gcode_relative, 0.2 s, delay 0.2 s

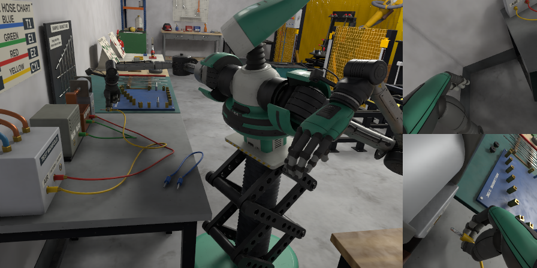R 395 -689 54, 15 20 -97, -34 -91 -24, 10, tips 16 33 125, 23 58 125, 5 57 125, -10 43 56, -22 42 50. L 261 402 233, 0 0 -100, -100 0 0, 96, tips 15 12 123, 21 -106 124, 4 -106 125, -13 -107 122, -28 -104 102. Base. Camera 775 761 520, -51 -78 -38, -85 53 5

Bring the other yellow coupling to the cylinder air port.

T1 G91 G1 X8.7 Y-4.0 Z0.2 A0.1 B0.0 C0.7 S0.5
T1 M100 (thumb) -1.1 -0.2 0.1
